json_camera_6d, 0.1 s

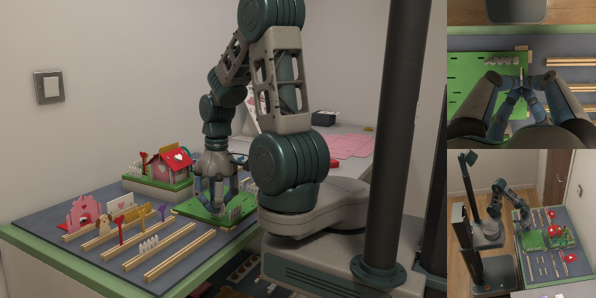R -22 150 975, -3 96 29, -98 3 -17, 4, tips 0 -11 156, 11 0 156, 0 12 156, -11 0 156. Base. Camera 470, 0 -96 -27
{"arm": {"position": [-0.022, 0.150, 0.975], "rotation": [0.174, 0.288, -0.941, -0.984, 0.026, -0.174], "gripper": 0.004, "thumb": [0.000, -0.011, 0.156], "index": [0.011, 0.000, 0.156], "middle": [0.000, 0.012, 0.156], "ring": [-0.011, 0.000, 0.156]}, "base": [0.000, 0.000, 0.000]}

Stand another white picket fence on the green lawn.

{"arm": {"position": [-0.024, 0.152, 0.974], "rotation": [0.172, 0.334, -0.927, -0.981, -0.024, -0.191], "gripper": 0.000, "thumb": [0.000, 0.001, 0.149], "index": [-0.007, 0.000, 0.145], "middle": [0.000, -0.006, 0.145], "ring": [0.006, 0.000, 0.145]}, "base": [0.000, 0.000, 0.000]}
